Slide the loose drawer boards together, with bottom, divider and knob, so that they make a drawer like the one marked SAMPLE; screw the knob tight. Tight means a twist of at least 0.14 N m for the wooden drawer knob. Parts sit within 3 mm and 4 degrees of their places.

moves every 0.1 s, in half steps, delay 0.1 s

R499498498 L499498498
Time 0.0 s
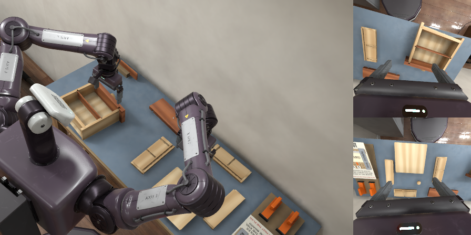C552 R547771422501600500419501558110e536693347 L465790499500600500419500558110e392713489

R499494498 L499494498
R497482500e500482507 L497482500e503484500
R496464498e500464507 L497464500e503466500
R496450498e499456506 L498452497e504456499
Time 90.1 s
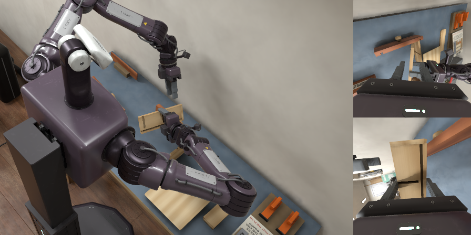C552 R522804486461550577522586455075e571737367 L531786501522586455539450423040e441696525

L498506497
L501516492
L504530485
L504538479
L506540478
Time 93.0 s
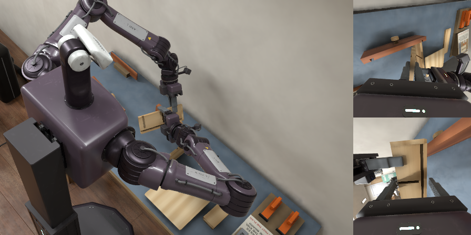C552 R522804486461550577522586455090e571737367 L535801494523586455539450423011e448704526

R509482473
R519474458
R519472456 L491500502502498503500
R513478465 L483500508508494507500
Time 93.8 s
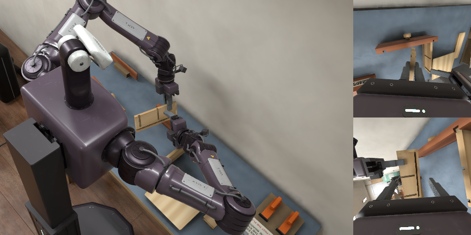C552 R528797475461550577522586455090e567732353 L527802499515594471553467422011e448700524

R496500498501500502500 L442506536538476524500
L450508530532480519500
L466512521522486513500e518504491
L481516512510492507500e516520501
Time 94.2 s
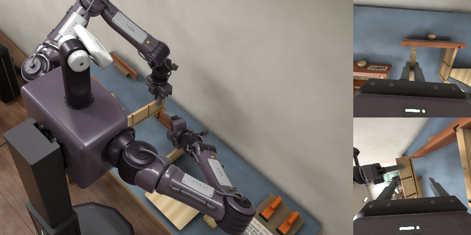C552 R528798475461549578522587456090e567732353 L516804506502600497569496428011e450694520

L491516504e510518503
L496508501e506508501
L497502500500500500500e506508501
hold
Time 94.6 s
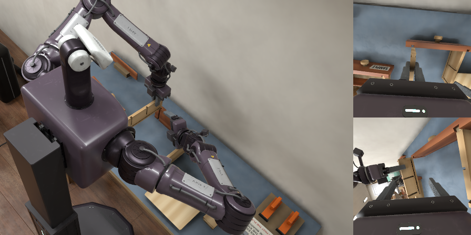C552 R528798475461550577522587455090e567732353 L515807507500600500571500429011e452697521

L496500498
hold
L497500500
hold
hold
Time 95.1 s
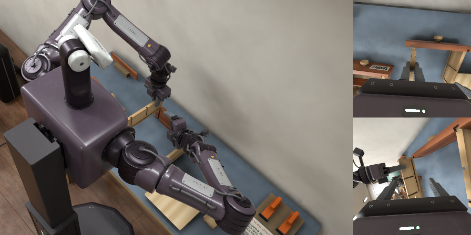C552 R528798475461550577522587455090e567732353 L515807507500600500571500429011e452698521

R497498500
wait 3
L497500502
L498502504
L499506506
L498508504
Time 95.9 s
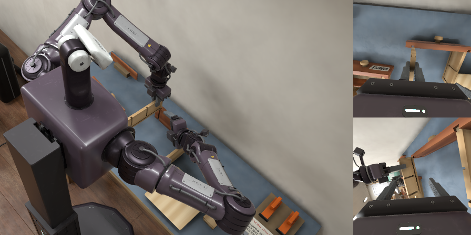C552 R528798475461550577522587455090e567732353 L515808507500600500571500429011e452698521

L497508502
L497506500
L496504498
hold
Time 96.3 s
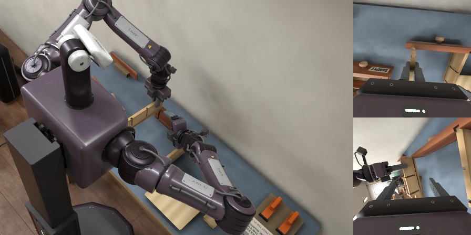C552 R528798475461550577522587455090e567732353 L515810508500600500571500429011e453699521

hold
L497498500
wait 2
L497502500
L497508500
L497520500
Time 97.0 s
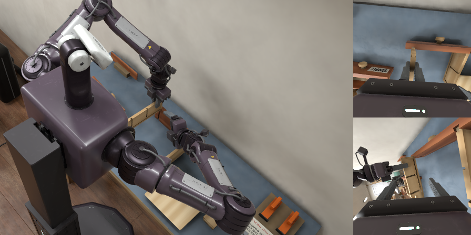C552 R528798475461550577522587455090e567732353 L515810508500600500571500429011e453700521

L498530501e511530504
L498538501500500500500e512544509
L497546500
L497550500
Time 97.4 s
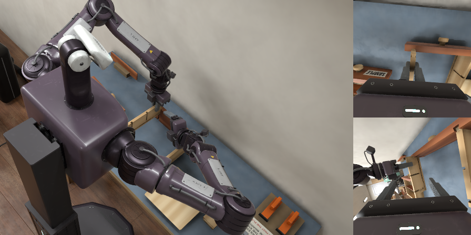C552 R528797475461550577522587455090e567732353 L516818508500600500571500429011e454705522

L497548500
L494540499
L497530500
L497518500
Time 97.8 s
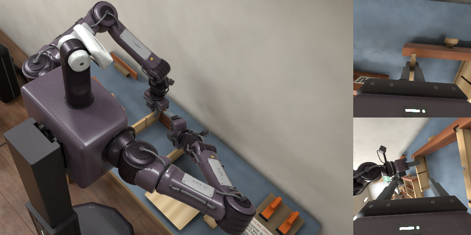C552 R528798475461550577522587455090e567732353 L516828508500600500571500429011e457713523

L497508500
L497502500
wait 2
L497498500500500500521
hold
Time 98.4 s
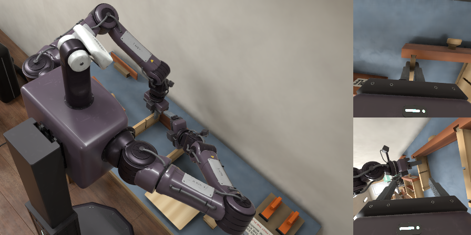C552 R528798475461550577522587455090e567732353 L516830508500600500571500429011e458715523

hold
hold
hold
hold
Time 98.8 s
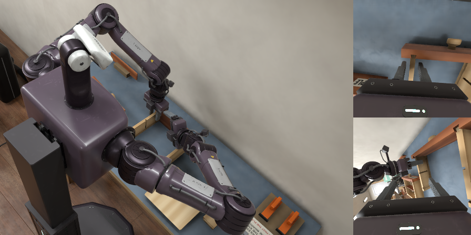C552 R528798475461550577522587455090e567732353 L516830508500600500571500429032e458714523

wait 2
R509506486496498495487 L496484501
R524514469490498490500 L496464498500498500508
R547524447481496484500 L497436492499494496500
R563532427474494479500 L495418484497488490500
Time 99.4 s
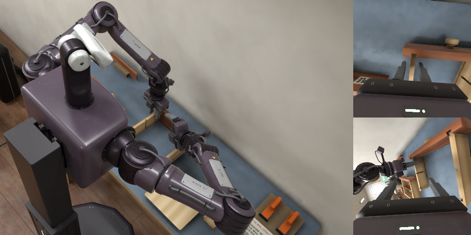C552 R531799472462554575525584452085e566731350 L516827508500600500571500430032e457712523

R573538417471492475500 L495414471494476479500e440458520
R576540412468492474500 L496416458491464472500
R578540411466492475500 L495418451485456466500
R580540410466490475500 L496420445482454463500
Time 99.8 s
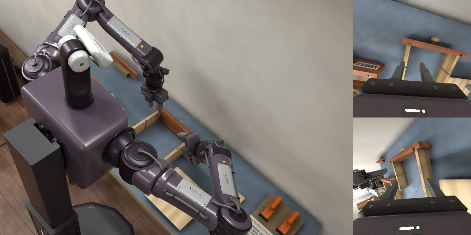C552 R547808454470574560541567438077e562729342 L515808502515599498582486444040e444704527

R581538411468490477500 L496424445481454464500
R581538408466490478500 L497430450477460467500
R583538407465490477500 L498444461481470474500
R581538408465490477500e512492516 L496464475486480485500e472498503
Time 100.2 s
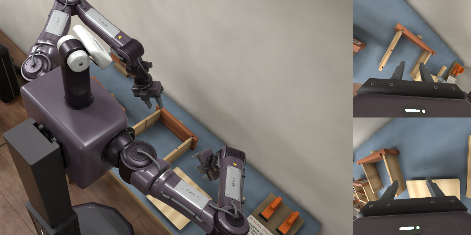C552 R565816434480590538556542428077e560728340 L515791490543590494587457477040e426704532

R581538408464488479500 L497484490492492493500
R581534411466488481500 L498496497
R566536422470490483500 L497500500500500500500
R553532440476494485500
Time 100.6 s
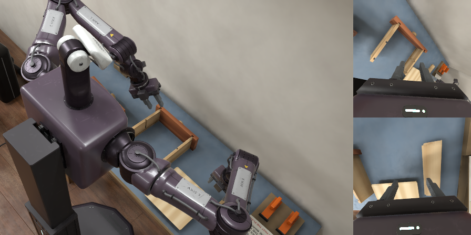C552 R583825414493599512566514426077e562727343 L515787487550587493586450488040e422704532

R531524464486496491500
R511516484494498495500
hold
hold
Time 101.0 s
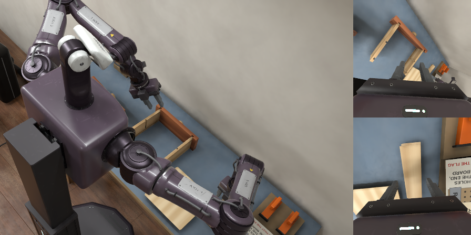C552 R591831406499600501569501428077e564728346 L515787487550587493586450488040e422704532

hold
hold
R507508510
R520518520
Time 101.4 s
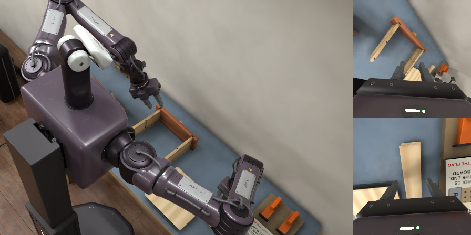C552 R591831406500600501569500428077e564728346 L515787487550587493586450488040e422703532

R529530528
R532538536
R522538526
R510530513499502498500
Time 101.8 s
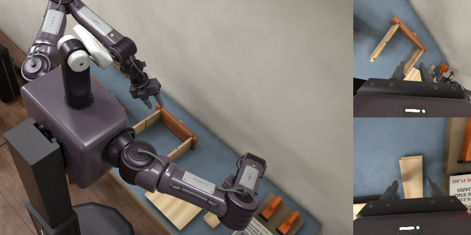C552 R598839413500600500569500428077e568730355 L515787487549587493586450488040e422704532

R502518503
R499510498
R497504500
hold
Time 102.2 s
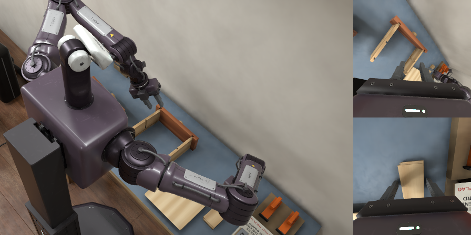C552 R599843413500600500569500427077e570732359 L515787487550587493586450488040e422703532

hold
R497498500500500500460
R497498500500500500460
R497496500500500500460
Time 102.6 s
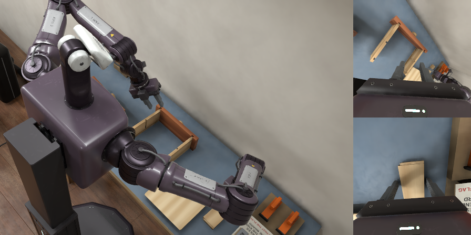C552 R599843414500600500569500427077e570732360 L515787487549587493586450488040e422703532

hold
R497498500500500500460
R497498500500500500490
R497498500500500500490
R497498500500500500490
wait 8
R496486498 L492500503500496500500
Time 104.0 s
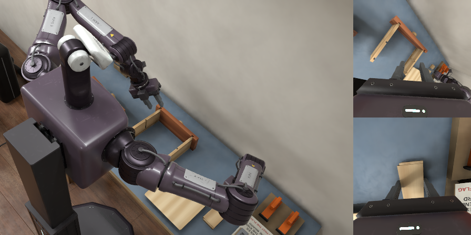C552 R599843414500600500569500427059e570732359 L515787487549587493586450488040e422703532

R496468498 L489502506500492500500
R496442501500502500500e498478491 L491500504
R489422506500506503500
R472426516500522510500
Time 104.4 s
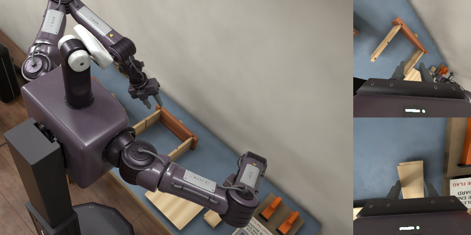C552 R599836413500600500568500427059e569729357 L514787488550587494586450491040e422703532

R452440526499540518500
R436458538497554525500
R424474545495564529500
R416480548489568531500
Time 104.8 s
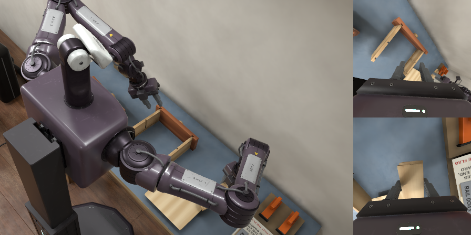C552 R590823419488599501545507411059e569727357 L514787488550587494586450491040e422703532

R416480548486568531500
R417478550483566533500e513496540
R416478548478566534500e513490543
R419476549475564534500
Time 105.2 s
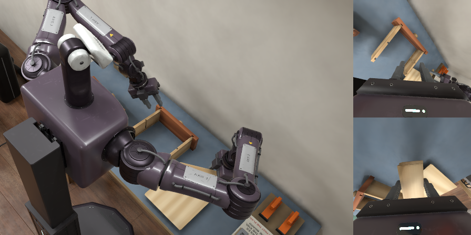C552 R572819430465594503493501400059e571727363 L514787488550587495586450491040e422703532

R419476549473562533500
R419478549468560534500
R418476547464558535500
R418476547461556535500
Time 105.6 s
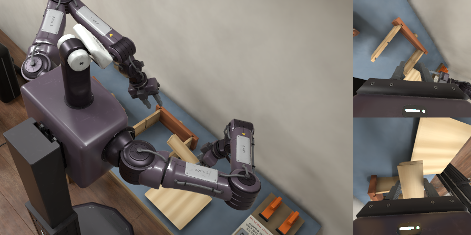C552 R554814441445583505451473417059e573729370 L514787488550587495586450491040e422703532

R419476549459554536500
R419476549455552537500e503524538
R422474549452548536500
R425474547451542535500
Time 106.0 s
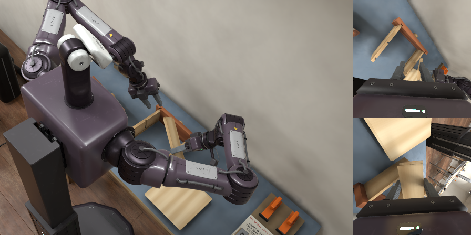C552 R537810451427568507436436457059e573735377 L514787488550587494586450491040e422704532

R429476542454538532500
R446482531464528525500
R464488519478518517500
R483494510489510508500
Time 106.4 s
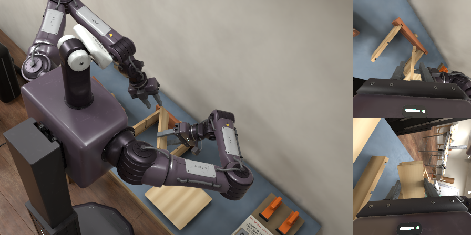C552 R522805460415553508447415499059e572742383 L514787488550587494586450491040e422704532

hold
hold
hold
hold
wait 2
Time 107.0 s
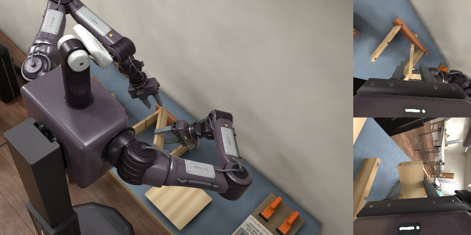C552 R520804462414550509451413506059e572743383 L514787488550587494586450491040e422704532

L500506487
L503514475
L507524460
L510532447
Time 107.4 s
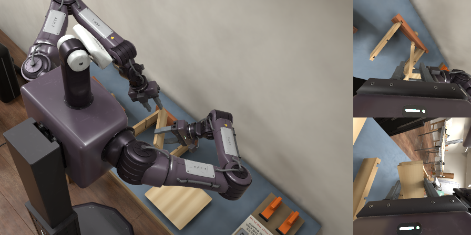C552 R520804462414550509450413506059e572743383 L515789484550587494586450491040e425704532

L511536449499498498500
L513536460e553516490
L516534478
L516530491
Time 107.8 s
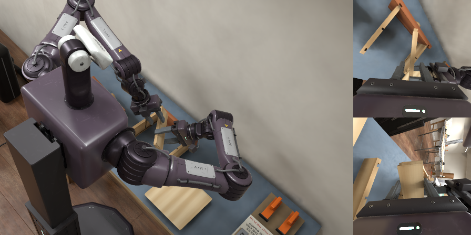C552 R520804462414550509451413506059e572744383 L518798475550586495586450492040e437707531

L510522497
L505514496
L502506499
hold
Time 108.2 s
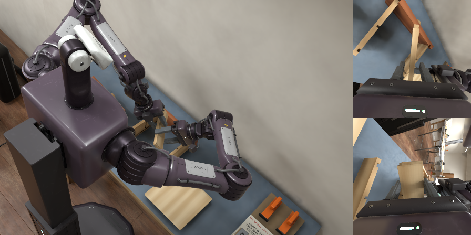C552 R520804462414550509451413506059e572744383 L521802474550586494586450492040e442711530

hold
L497498500502500499460
hold
hold
hold
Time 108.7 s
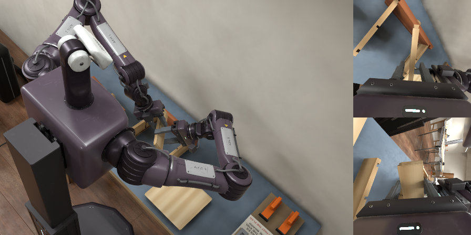C552 R520804462414550509451413506059e572744383 L521802474551586495586449491040e443711530

hold
hold
hold
hold
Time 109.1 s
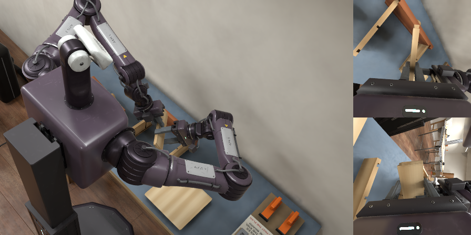C552 R520804462414550509450413506059e572744383 L521802474550586495586449491012e443711530

L497498500
hold
R496498498501500502500
hold
hold
R497498500500500500517 L497498500499500498500
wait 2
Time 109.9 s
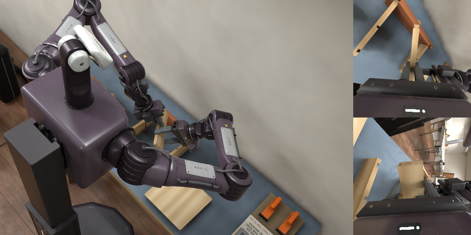C552 R520804462414550509450413506059e572744383 L521802474550586495586450491011e443711530

hold
hold
hold
R499498498
R510492497
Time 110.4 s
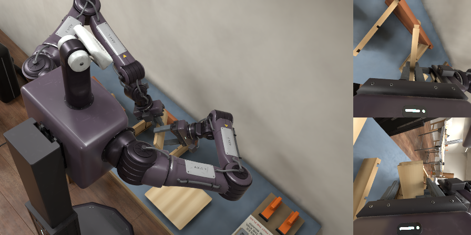C552 R520804462414550510451413506076e572744383 L521802474550586495586449492011e442711530

R528482497
R552468493e508460511
R568460491e509438516 L497498500498498501500
R561462491e508440517 L490500500496492505500
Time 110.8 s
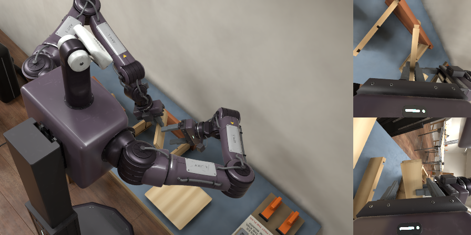C552 R529799461414550510451413506076e573739383 L521802474550586495586449492011e442711530

R541472494e503456518 L482502499494484512500
R518486497502498499500 L467506500488468521500
R503496498 L456508501484454532500
L450508500485448536500
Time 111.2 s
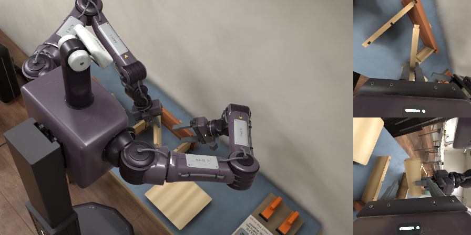C552 R538795460414550510450413505076e574730385 L516804474540592497591461512011e444710529

L447508500488444537500e528496487
R496498501 L446510501491440537500e528498487
L448510501494442535500e526504488
L456512501497452530500e524508489
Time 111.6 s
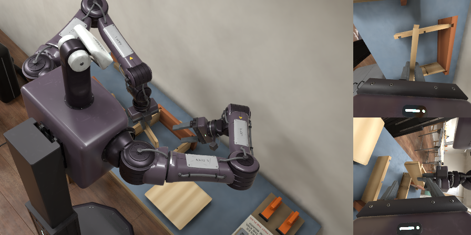C552 R538795460414550510450413505076e574730385 L505806474514599499584489554011e450710526

L466516501500466523500e522502489
L480518500501480512500e519492486
L493516500e510494493
L496510501500498500500e503498498
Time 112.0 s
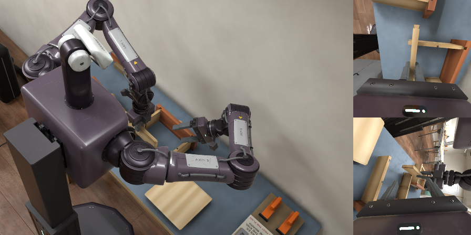C552 R538795460414550510450413505076e574730385 L500810474500600501570500571011e455710524

hold
L497500500
R497498500 L497500500
hold
L497500500
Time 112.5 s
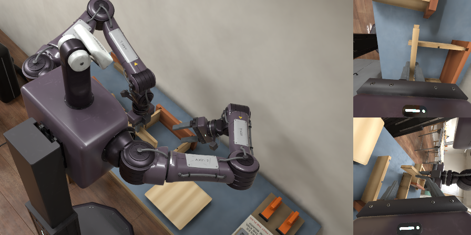C552 R538795460414550510450413505076e574729385 L499811474500600500570500571011e455710523

hold
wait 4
L502500493
L511500484501500502500
L522502476502500503500
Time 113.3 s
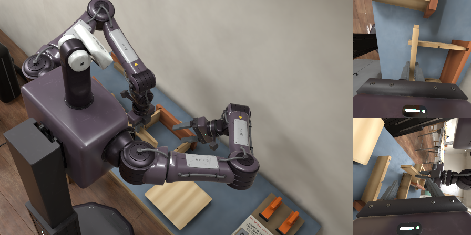C552 R538795460414550510450413505076e574729385 L500811474500600500570500571011e456710523

L530504467
L530506467501500502500
L523506475501500502500
L512508486
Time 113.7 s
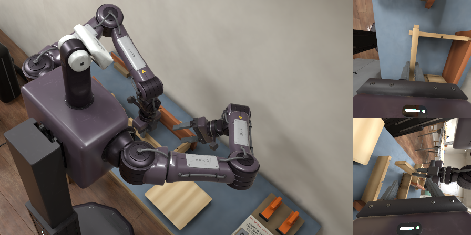C552 R538795460414550510450413505076e574729385 L506813468498600502570500571011e465712517

L502508493502500499500
L499508498
L499506498500500500500
hold
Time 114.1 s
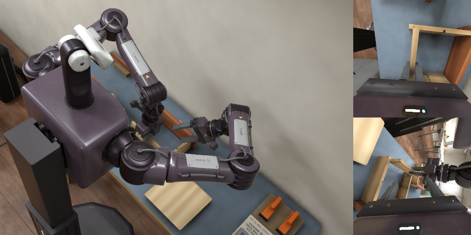C552 R538795460414550510450413505076e574729385 L509815466497600503570500571011e468713514

L497502500
L499504498500500500500
L499504498499500498500
L497504500
